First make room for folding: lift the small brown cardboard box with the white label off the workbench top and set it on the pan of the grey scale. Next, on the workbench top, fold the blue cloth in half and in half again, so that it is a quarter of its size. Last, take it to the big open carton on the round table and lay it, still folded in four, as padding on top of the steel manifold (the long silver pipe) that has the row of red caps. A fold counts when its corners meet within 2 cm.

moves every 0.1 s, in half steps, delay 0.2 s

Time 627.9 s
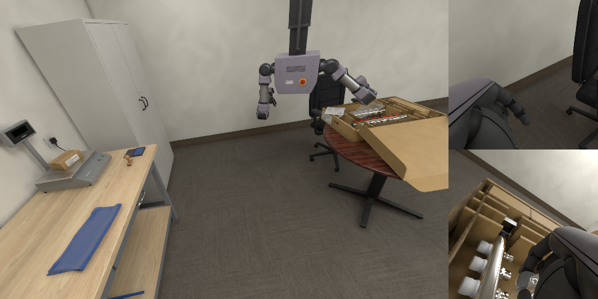C534 R799682651506600499598494483000t513536609i521547608m505545563r488543556l472540551e740642579 L610690719548586484477494403025t515481624i523426626m505456574r489460566l473462559e563671627

R500502500
L500496500
R500502500e494496499 L500490500e502492499
Re490494502 L500484500e500482500
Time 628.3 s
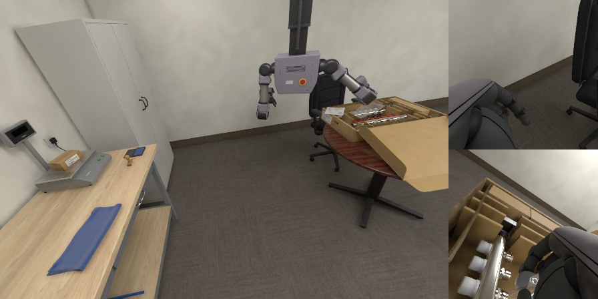C534 R799682651506600499598494483000t513536609i521547608m505545563r488543556l472540551e740641579 L610690719548586484477494403025t515481624i523426626m505456574r489460566l473462559e563671627

Re483494504 L500478500e500476497
Re481492508 L500474500e500472500
Re479490508 L500468500e500466500
Re477488509 L500464500e500462500
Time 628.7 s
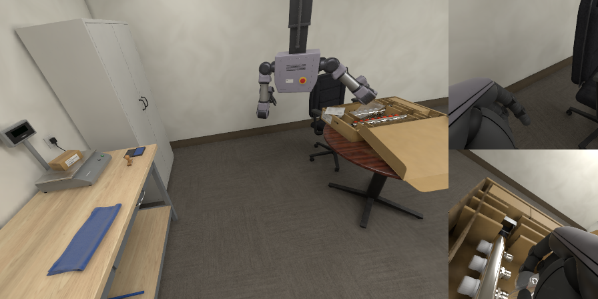C534 R799682651506600499598494483000t513536609i521547608m505545563r488543556l472540551e738641580 L610687719548586484477494403025t515481624i523426626m505456574r489460566l473462559e563668627

Re475484510 L500460500e498458501
Re475482510 L500456500e499458498
Re475482510 L500456500e498458501
Re476480512 L500456500e498458501
